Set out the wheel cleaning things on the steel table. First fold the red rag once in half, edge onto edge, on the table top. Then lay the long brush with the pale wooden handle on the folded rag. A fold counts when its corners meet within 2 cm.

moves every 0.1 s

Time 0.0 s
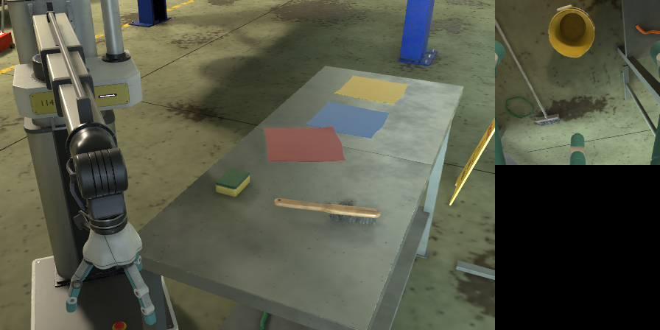C529 R444661431499600500595501532142t500418647i571541647m429541647e435600454

hold
R503500505500498500500t500504500i497498500m503498500
R507500512500496500500t500507500i494497500m506497500
R513500523500492500500t500510500i492495500m508495500
R518500533500488500500t500510500i491495500m509495500
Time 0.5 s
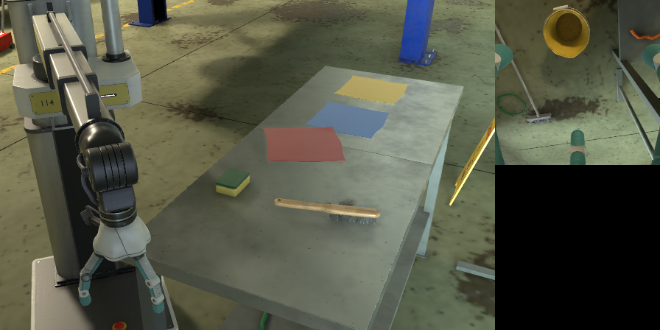C529 R448661437499600500592501540130t500427647i563536647m437536647e437600459

R522500542500485500500t500509500i491495500m509495500
R525500546500484500500t500507500i491495500m509495500
R526500547500483500500t500505500i491495500m509495500
R526500547500483500500t500505500i491495500m509495500
R526500547501483500500t500506500i491495500m509495500
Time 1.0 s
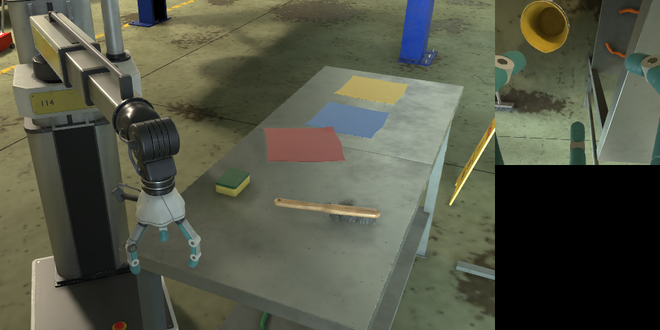C529 R461661462499600499576501565102t500438647i550529647m450529647e448600482

R526500547501483500500t500507500i491495500m509495500
R526500547500483499500t500508500i490494500m510494500
R526500548500483499500t500508500i490494500m510494500
R526500548501483500500t500508500i490494500m510494500
R526500547501483500500t500508500i490494500m510494500
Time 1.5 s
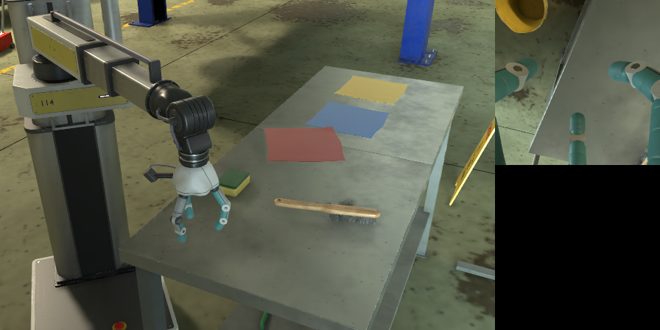C529 R475661487499600500551501586072t500450647i536521647m464521647e459600505

R526500547500483500500t500508500i490494500m510494500
R526500547500483499500t500509500i495497500m505497500
R526500547500483499500t500510500i495497500m505497500
R526500547501483500500t500511500
R526500547501483500500t500502499i497498499m503498499
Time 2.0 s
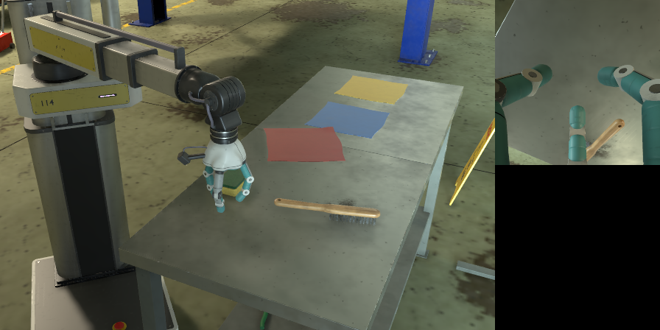C529 R489661512499600500522500598048t500465647i527515647m473515647e470600527

R526500547500483500500t500508498i488493496m512493496
R526500547500483500500t500503500i500500499m500500499
R526500547501483500500t500504501i502501501m498501501
R526500547501484499500t500502501
R526500547500484499500
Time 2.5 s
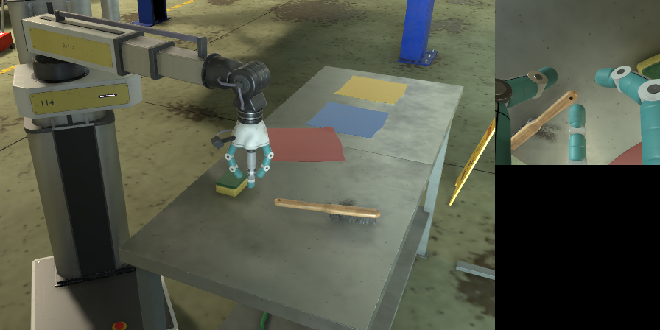C529 R504661537500600500491500600043t500469647i525515647m475515647e481600549

R526500547500483500500
R526500547501483500500
R526500547501483500500
R526500547501483499500
R526500547500483499500
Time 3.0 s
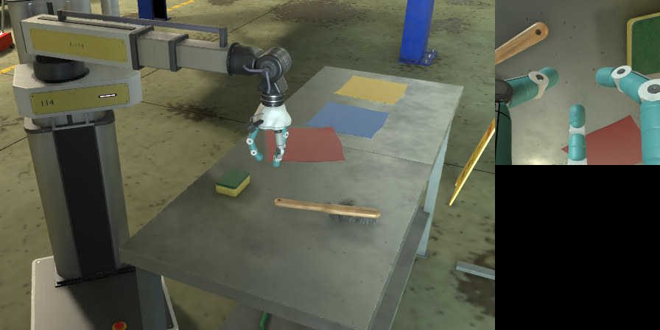C529 R518661563500600500461500592043t500470647i526515647m474515647e493600570

R526500547500483500500
R526500547501483500500
R526500547501483500500
R525500547500483500500
R526500547500483499500
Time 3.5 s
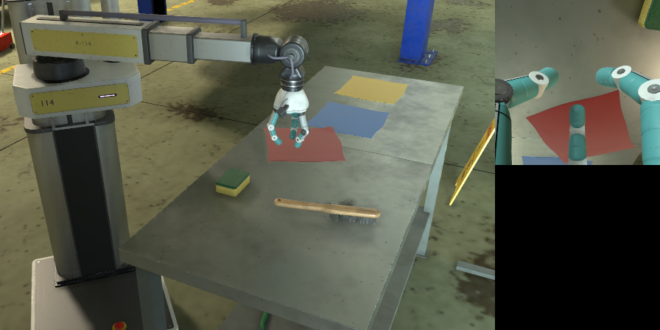C529 R532661588499600499434500575043t500470647i526515647m474515647e506600592

R526500547501483499500
R526500547501483500500
R524500543500485500500
R521500537500487500500
R516500529501490500500
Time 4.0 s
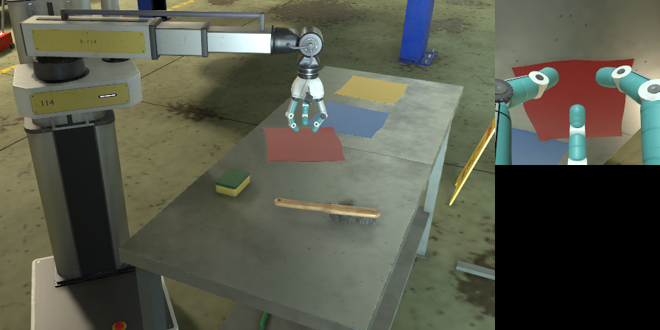C529 R544661610500600499416500554043t500470647i526515647m474515647e518600611

R511500521501492500500
R506500511
R502500504
hold
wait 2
R500505500e499505500
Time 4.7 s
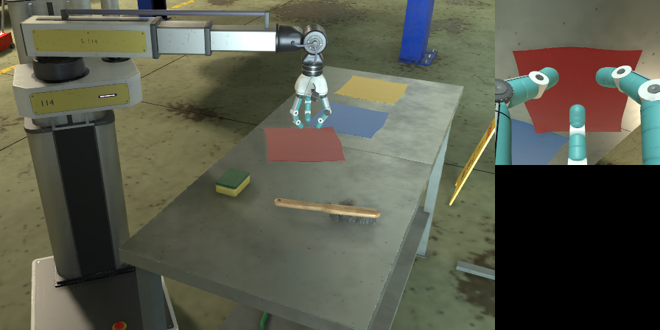C529 R547661614500600500413500550043t500470647i526515647m474515647e521600616

R500512500e499512500
R500520500e499519500
R500526500e499522500
R500529500e499523500
R500529500e499523500
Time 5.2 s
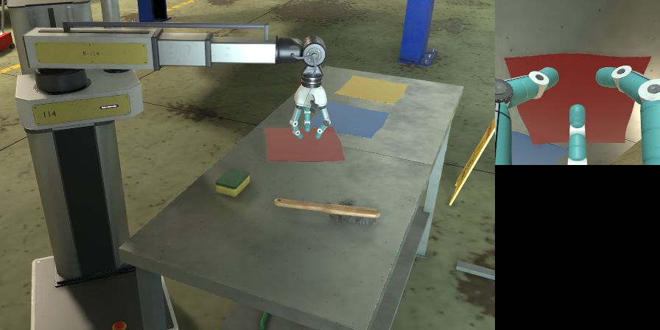C529 R547671615500600500413500550043t500470647i526515647m474515647e521609616

R499530500e499522500
R499529500e499522500
R500529500e499522500
R500528500e500522500
R500524500e500522500
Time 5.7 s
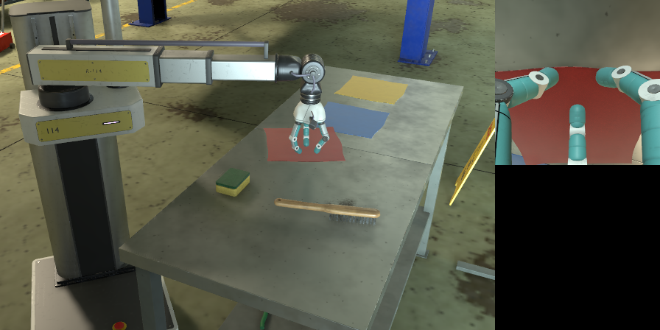C529 R547683615500600500413500550043t500470647i526515647m474515647e521622616

R500516500e499516500
hold
hold
hold
hold
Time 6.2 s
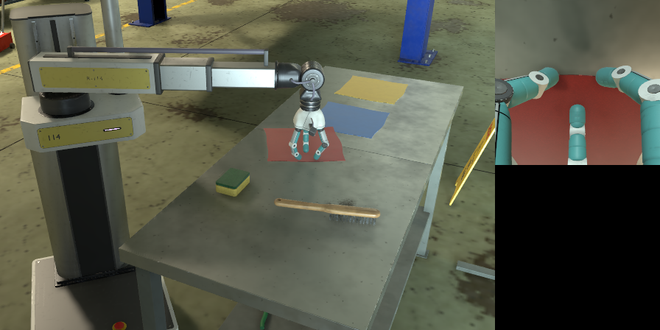C529 R547687615500600500413500550043t500470647i526515647m474515647e521626616

R500500503
R500500506
R500500505500499500500
R499500502
hold
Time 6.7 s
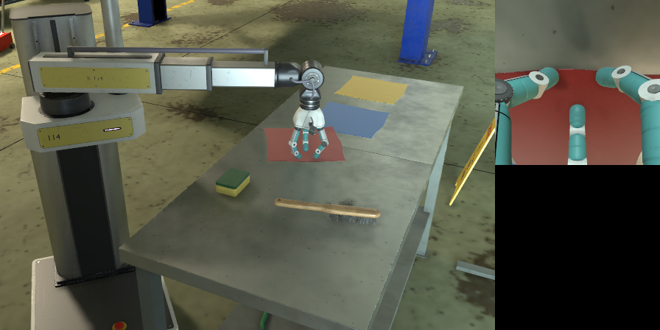C529 R547687616500600500413500549043t500470647i526515647m474515647e521626618

hold
R500500498
R500500497
R500500497
hold
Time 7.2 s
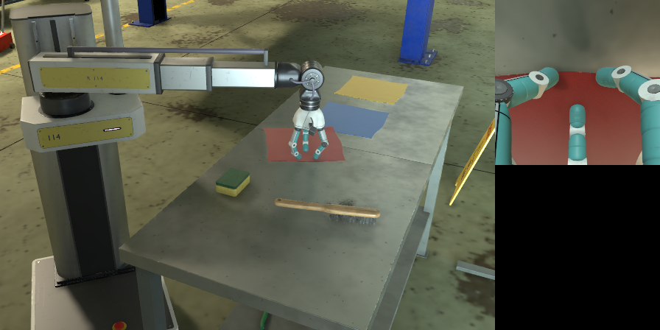C529 R546687615500600500413500549043t500470647i526515647m474515647e521626617

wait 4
R500501500
R500502500
R500503500
R500504500
R500504500
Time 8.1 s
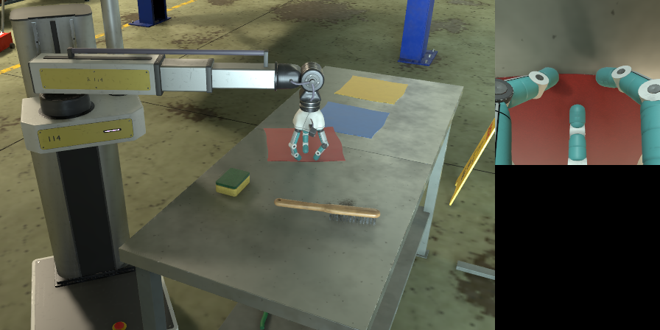C529 R546689615500600500413500549043t500470647i526515647m474515647e521627617

R500504500
R500504500
R500505500
R500505500
R500505500
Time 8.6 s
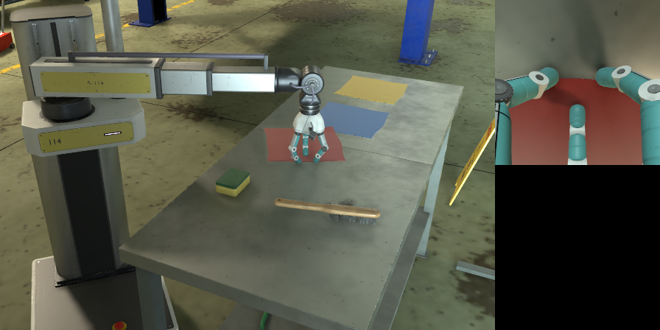C529 R547691616500600500413500549043t500470647i526515647m475515646e521630617

R500500500e500500500
Ri501501500
Rm499502501
Rt500499500
hold
Rt500501500i499500500m500500501
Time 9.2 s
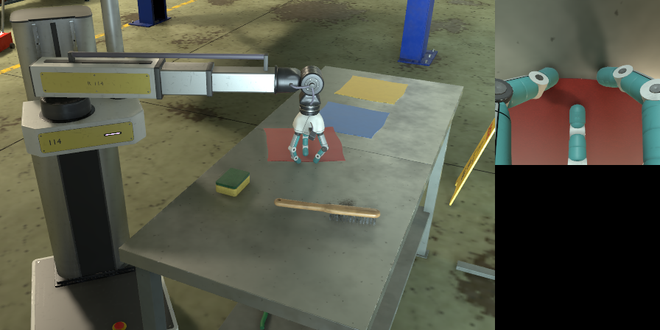C529 R547691616500600500413500549044t500470647i527515646m475515646e521630617

Rt500505500i496498500m503498500
Rm504498500
Rt500505500i496498500m504498500
Rt500505500i496498500m504498500
Rt500505500i496498500m504498500
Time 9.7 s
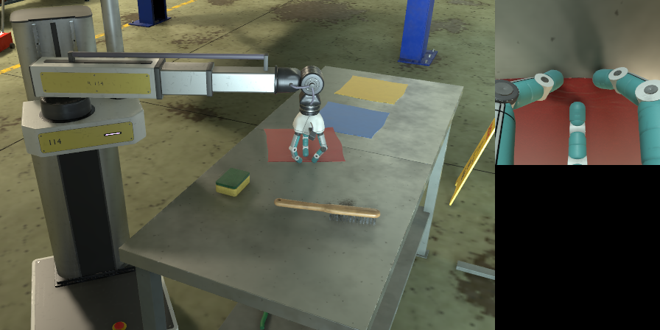C529 R547691616500600500413500549034t500475647i523513646m478513646e521630617

Rt500505500i496498500
Rt500505500i496498500m504498500
Rt500505500i496497500
Rt500505500i496497500m503498500
Rt500505500i496497500m503498500
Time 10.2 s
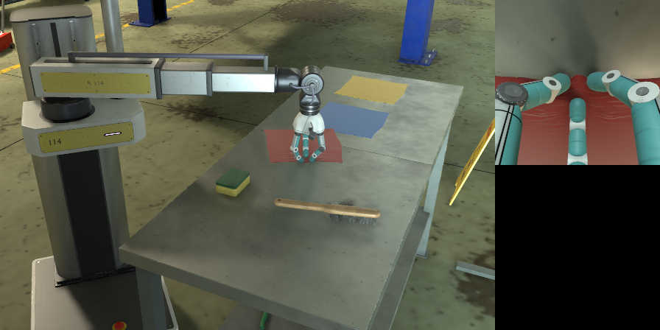C529 R547691616500600500413500549020t500484647i517509647m483510646e521630617

Rt500505500i495498500m503498501
Rt500505500i495498500m504498501
Rt500506500i495497500m504498500
Rt500506500i495497500m505497500
R500500499t500506500i495497500
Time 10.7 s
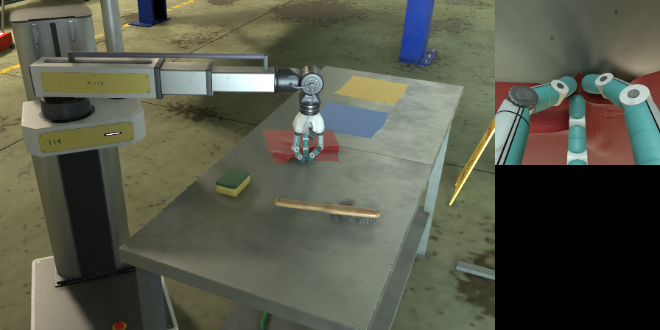C529 R546691616500600500413500549009t500491647i512506647m487507647e521630617

Rt500506499i494497499m501500499
Rt500507499i494497499
Ri495498499m500501500
Rt500510494i487492492m513493494
Rt500521486i474484480m526486483
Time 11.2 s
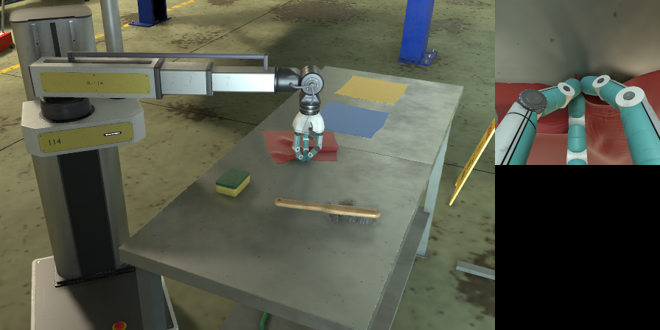C529 R546691615500600500413500549000t500496647i509506647m491504645e522630617

Rt500529477i464478466m535481470
Rm530484473
Ri469480470m529483474
hold
Ri470479470
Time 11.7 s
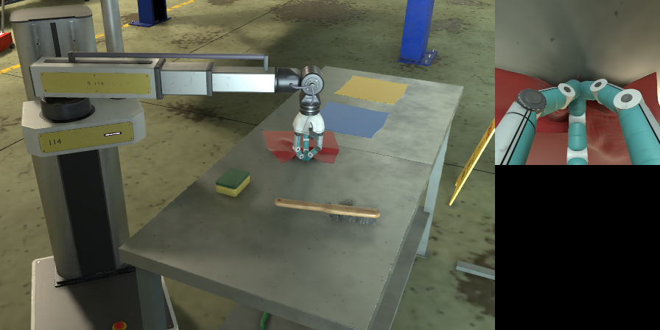C529 R546691616500600500413500549000t500497646i504506645m493503644e521630617

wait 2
R500499499t500526480i471480472m528484476
R500499497t500511490i484487485m516491488
R500500496t500486500i508501498m494504500
R500500497t500478500i521509501m482512502
R500500497t500482500i521511502m480514503
R500500497t500484501i516509503m480513503
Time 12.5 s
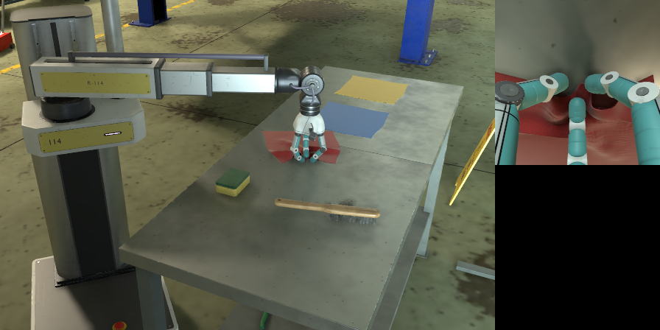C529 R547691614500600500413500549028t500478646i519511645m481511645e521629616

R500500497m487508502
R500500497m497502501
R500500497m502499500
R500500497m503498500
R500500496m503498500
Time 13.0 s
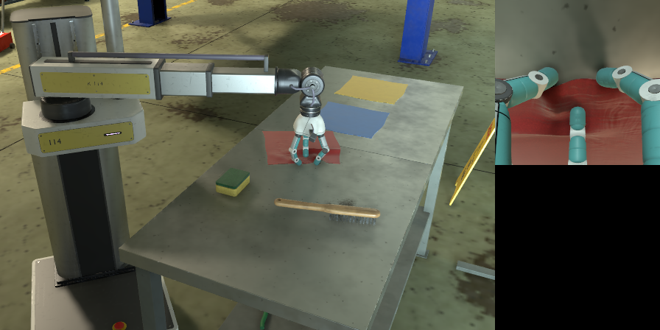C529 R547691613500600500413500549046t500470647i526515647m472517646e522630614

R500500496m503498500
R500500496
R500500497
R500500497
R500500497m500500501
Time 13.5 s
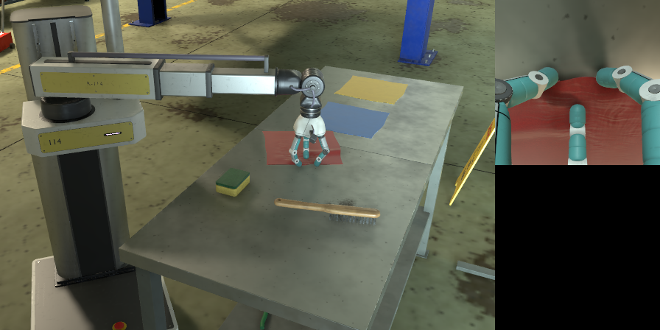C529 R547691611500600500413500549043t500470647i526515647m475515646e522630613

hold
R500500499m499500501
hold
hold
R500498500m499500500
R500494500e500494500
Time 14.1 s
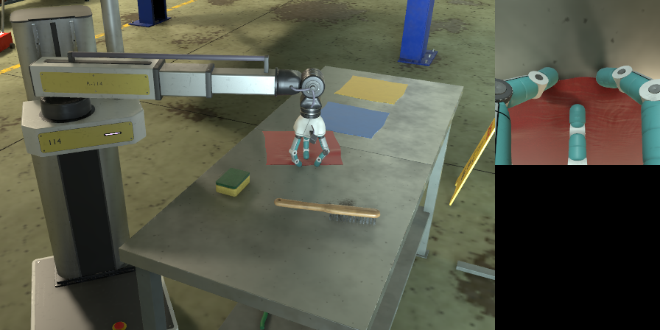C529 R547691610500600500413499549043t500470647i526515647m475515647e522629612

R500490500e500491500
R499492500e500492500
hold
R500500500
hold
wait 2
